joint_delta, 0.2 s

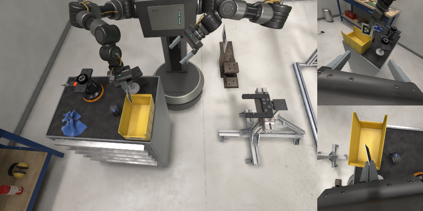R joints 124 21 -110 84 -71 19 -45, 638 -166 1011, 31 12 -94, 34 -94 0, 1. L joints 106 49 -71 136 -53 -4 -52, 463 86 1079, 43 -75 -50, -87 -50 0, 110. Torso joints 587. Camera 1118 170 1772, -45 -18 -87, -11 98 -15

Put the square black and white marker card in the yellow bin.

R491501496497514496469499 L500499500499500500500500
